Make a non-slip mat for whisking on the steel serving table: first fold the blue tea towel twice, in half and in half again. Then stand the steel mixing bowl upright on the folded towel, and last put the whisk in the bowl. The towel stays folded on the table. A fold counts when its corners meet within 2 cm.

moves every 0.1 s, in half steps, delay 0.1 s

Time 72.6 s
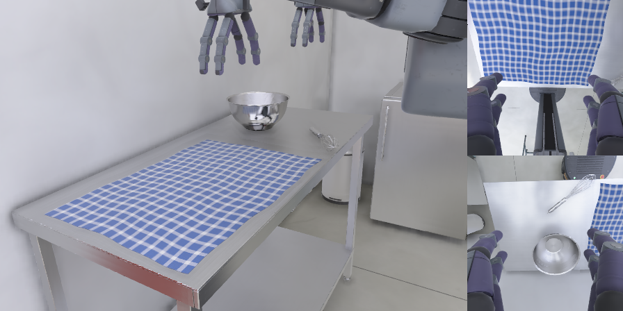C521 R569525616500600500447500415151t522413676i522587676m478587676r478413676e661457563 L498527489500600500553500585151t522588676i522412676m478412676r478588676e486477384

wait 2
R503502499
R508506498498498499500
R514510497
R518514494498498499500
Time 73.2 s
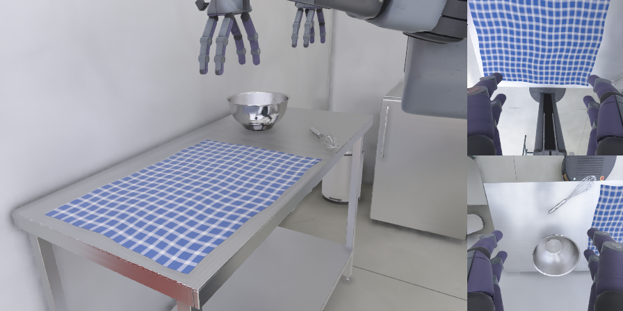C521 R571526615500600499448500415151t522413676i522587676m478587676r478413676e663458563 L498527489500600500553500585151t522588676i522412676m478412676r478588676e486477385

R522518490497496498500
R523522488497494498500
R525526485495492497500
R526530483495492497500
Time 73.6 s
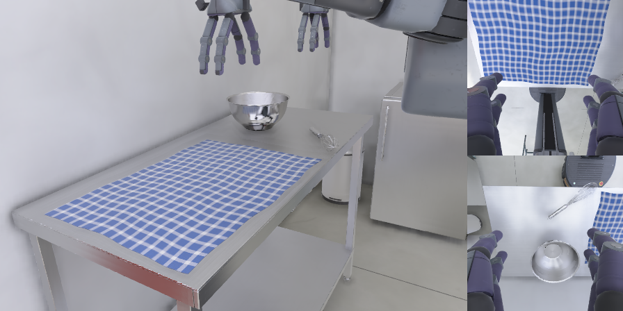C521 R576531613502600497452498412151t522413676i522587676m478587676r478413676e667462563 L498527489500600500553500585151t522588676i522412676m478412676r478588676e486477385

R525534478492490498500
R524536472492488498500e523540505
R521540469492486498500e523544505
R516544463492484498500e520546505
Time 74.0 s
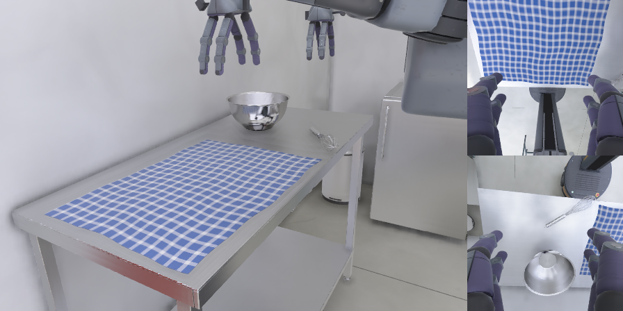C521 R581538608503600492458494409151t522413676i522587676m478587676r478413676e672468563 L498527489500600500553500585151t522588676i522412676m478412676r478588676e486477384

R510544457492482498500e515548507
R503544453492480498500e513548506
R496544449491478499500e508552507
R490542443491474499500e505558508
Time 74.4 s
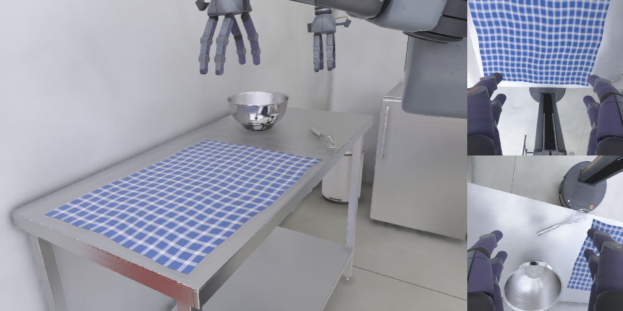C521 R582548598506599487472489405151t522413676i522587676m478587676r478413676e675479564 L498527489500600500553500585151t522588676i522412676m478412676r478588676e486477385

R485540437493472500500e497560510
R478536435495470501500e491558511
R473530432496468502500
R470526430497468501500
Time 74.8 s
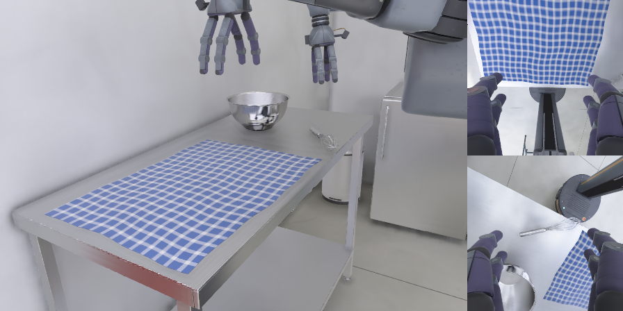C521 R577558582509598484497484401151t522413676i522587676m478587676r478413676e674493567 L498527489500600500553500585151t522588676i522412676m478412676r478588676e486477385

R465520430499468502500e473556514
R461516429498466503500e469544512
R459512426500462504500e462542512
R462508428502464504500e460540511
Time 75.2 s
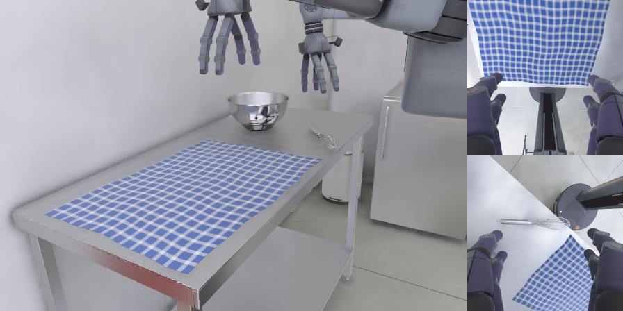C521 R569561566511598486524484404151t522413676i522587676m478587676r478413676e667505569 L498527489500600500553500585151t522588676i522412676m478412676r478588676e486477385

R465502434504466505500e462532509
R466498437505466503500e460524511
R469496439507468504500
R470494445507470504500
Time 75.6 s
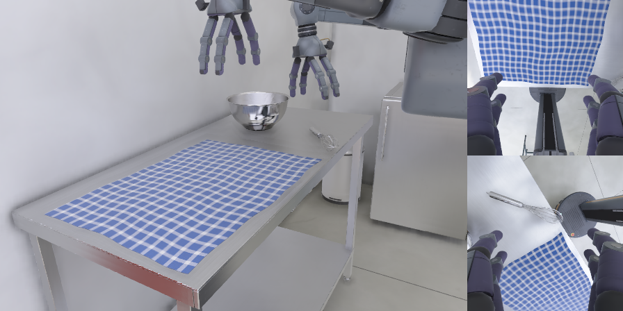C521 R562562554511599492546488412151t522413676i522587676m478587676r478413676e661510571 L498527489500600500553500585151t522588676i522412676m478412676r478588676e486477385

R475492449507472504500e461516507
R477492453507474504500e465506507
R481492458507476504500e466504505
R483492462505480503500e469506505
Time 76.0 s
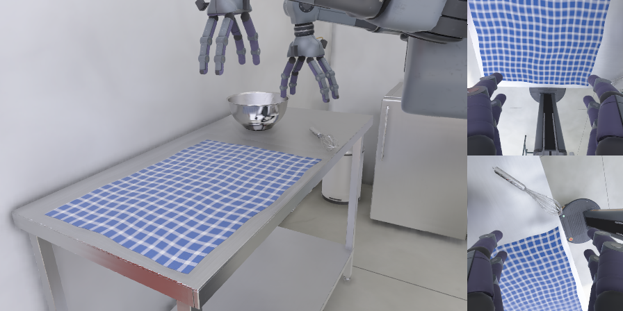C521 R557560543509600501564495423151t522413676i522587676m478587676r478413676e651514573 L498527489500600500553500585151t522588676i522412676m478412676r478588676e486477385

R486492468505482503500e475504503
R489492475506484501500e479504504
R491494480504488500500e479498504
R494496487503492502500e487500502
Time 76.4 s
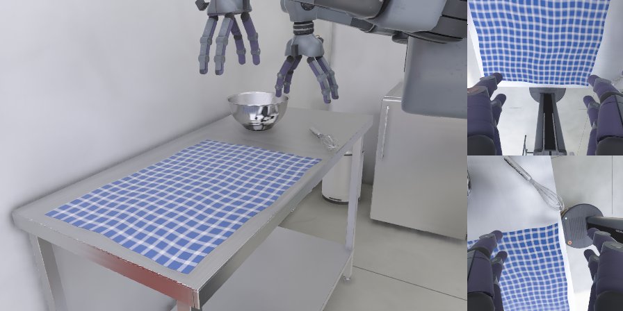C521 R553558537507600507574499433151t522413676i522587676m478587676r478413676e644514574 L498527489500600500553500585151t522588676i522412676m478412676r478588676e486477385

R496496491e493502500
R500498496500498500500
hold
hold
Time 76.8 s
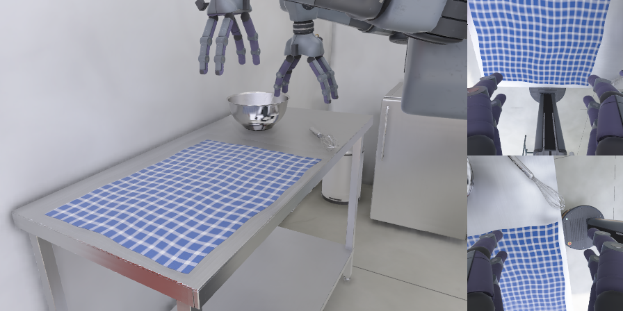C521 R553558535506600508576500435151t522413676i522587676m478587676r478413676e643515574 L498527489500600500553500585151t522588676i522412676m478412676r478588676e486477385

hold
R501504498t500505500i500495500m500495500r500505500 L496510484500492500500t500495500i500505500m500505500r500495500
R502510497t500512500i500488500m500488500r500512500 L491522464499484502500t500488500i500512500m500512500r500488500
R506516494500498500500t500511500i500489500m500489500r500511500 L487532445499476502500t500489500i500512500m500512500r500488500
R507520492500496500500t500509500i500489500m500489500r500511500 L483540431501468503500t500491500i500511500m500511500r500489500
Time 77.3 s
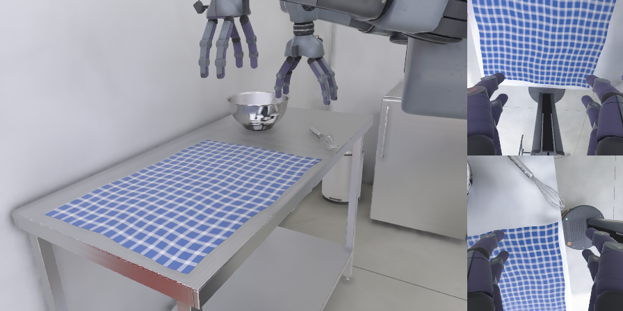C521 R553559535506600507576500435138t522421676i522578676m478578676r478422676e644515574 L497531484499600500545501589138t522579676i522421676m478421676r478579676e487479377

R508522491t500506500i500489500m500489500r500511500 L481546423501464503500t500494500i500511500m500511500r500489500
R508522491500498500500t500505500i500489500m500489500r500511500 L481548423499464502500t500495500i500511500m500511500r500489500
R509522494500496500500t500505500i500489500m500489500r500511500 L480548425497464501500t500495500i500511500m500511500r500489500
R508522495t500507500i500489500m500489500r500511500 L480546425498464503500t500493500i500511500m500511500r500489500e525512428
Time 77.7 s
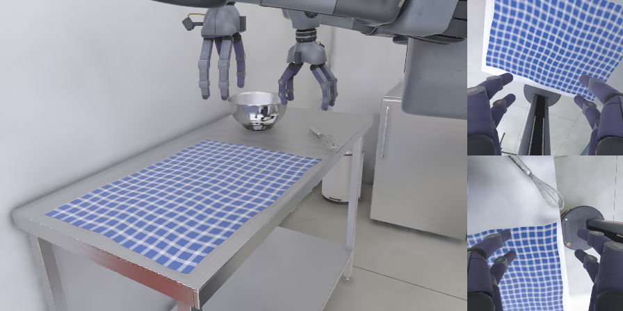C521 R555564534506600508577500436118t522429676i522567676m478567676r478433676e645515573 L493540469497600500523501597118t522571676i522433676m478433676r478567676e489483364

R508522495500498500500t500508500i500489500m500489500r500511500 L482546426498464503500t500492500i500511500m500511500r500489500
R509522494t500509500i500489500m500489500r500511500 L480546425499464502500t500491500i500511500m500511500r500489500
R509522494500498500500t500509500i500489500m500489500r500511500 L481548423499464502500t500491500i500512500m500512500r500488500
R507522492500496500500t500509500i500489500m500489500r500511500 L481548423498466503500t500491500i500512500m500512500r500488500
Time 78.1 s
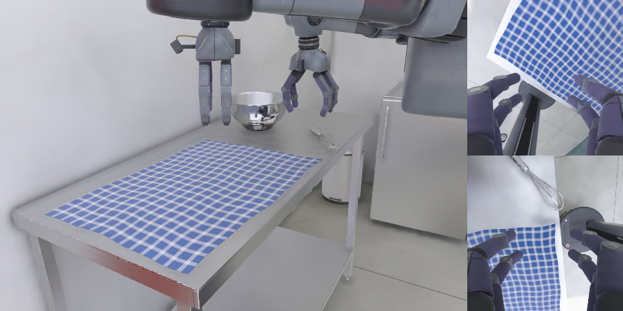C521 R557569532506600508578500438095t522439676i522553676m478553676r478447676e647515573 L488550453496600498495501600096t522561676i522447676m478447676r478553676e495487348

R507522492t500509500i500488500m500488500r500512500 L480548425498466503500t500491500i500512500m500512500r500488500
R509522494500498500500t500509500i500488500m500488500r500512500 L480546425499464502500t500491500i500512500m500512500r500488500
R509522494500496500500t500511500i500488500m500488500r500512500 L482546426499464502500t500489500i500512500m500512500r500488500
R509522494t500512500i500494500m500494500r500506500 L482546426498464503500t500488500i500506500m500506500r500495500
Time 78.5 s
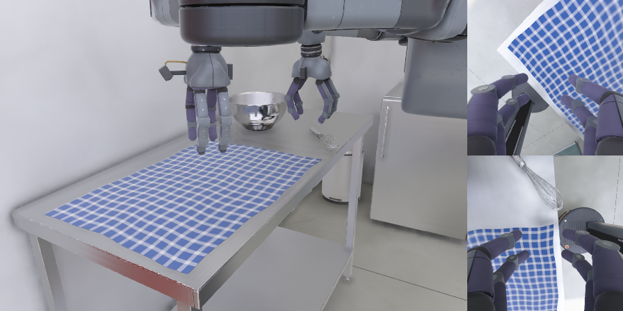C521 R558575531506600508580500440067t522452676i522538676m478538676r478462676e649516572 L483562433495600497464501593066t522548676i522463676m478463676r478537676e507494330

R509522494500498500500t500512500i500494500m500494500r500506500 L480548425498464503500t500488500i500506500m500506500r500494500
R509522494500498500500t500512500 L480548425499464502500t500487500
R509522494500496500500t500507498i500487497m500487497r500513497 L481548423499464502500t500493498i500513497m500512497r500487497
R507522492t500503500i500498500m500498500r500502500 L480546425498464503500t500497500i500501500m500501500r500499500
